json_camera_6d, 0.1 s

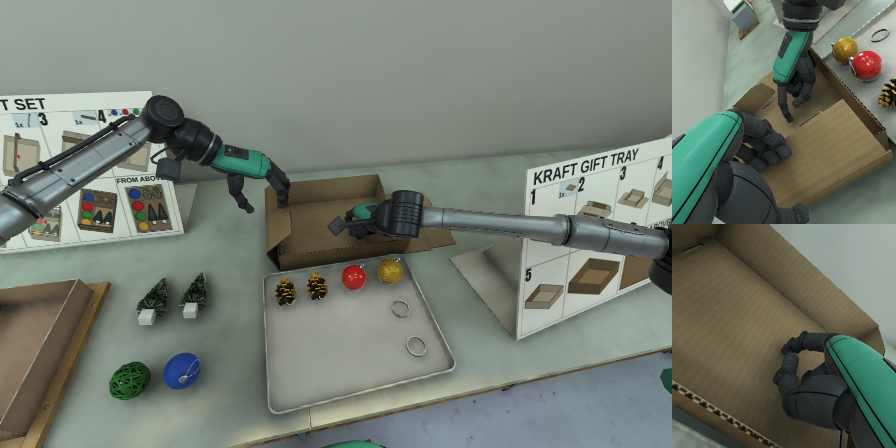R 56 40 630, -6 66 75, -23 -74 63, 0, tips 32 78 94, 29 109 121, 5 41 64, -10 38 59, -22 38 54. L -146 -40 560, 10 67 73, -97 22 -7, 47, tips 15 -16 124, 21 -77 125, 4 -78 126, -13 -78 122, -27 -80 110. Base. Head -14 38. Camera 483, 3 -70 -72
{"right": {"position": [0.056, 0.040, 0.630], "rotation": [-0.972, 0.135, -0.195, -0.229, -0.740, 0.633], "gripper": 0.000, "thumb": [0.032, 0.078, 0.094], "index": [0.029, 0.109, 0.121], "middle": [0.005, 0.041, 0.064], "ring": [-0.010, 0.038, 0.059], "little": [-0.022, 0.038, 0.054]}, "left": {"position": [-0.146, -0.040, 0.560], "rotation": [0.209, 0.706, -0.677, -0.973, 0.223, -0.068], "gripper": 0.047, "thumb": [0.015, -0.016, 0.124], "index": [0.021, -0.077, 0.125], "middle": [0.004, -0.078, 0.126], "ring": [-0.013, -0.078, 0.122], "little": [-0.027, -0.080, 0.110]}, "base": [0.000, 0.000, 0.000], "head": [-0.243, 0.664]}

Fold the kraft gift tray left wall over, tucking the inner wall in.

{"right": {"position": [0.058, 0.052, 0.638], "rotation": [-0.972, 0.146, -0.186, -0.234, -0.700, 0.675], "gripper": 0.000, "thumb": [0.033, 0.078, 0.094], "index": [0.028, 0.095, 0.125], "middle": [0.005, 0.041, 0.064], "ring": [-0.010, 0.037, 0.059], "little": [-0.022, 0.038, 0.054]}, "left": {"position": [-0.146, -0.040, 0.562], "rotation": [0.209, 0.705, -0.678, -0.973, 0.222, -0.070], "gripper": 0.048, "thumb": [0.015, -0.016, 0.124], "index": [0.021, -0.079, 0.125], "middle": [0.004, -0.078, 0.126], "ring": [-0.013, -0.078, 0.122], "little": [-0.027, -0.080, 0.110]}, "base": [0.000, 0.000, 0.000], "head": [-0.242, 0.664]}
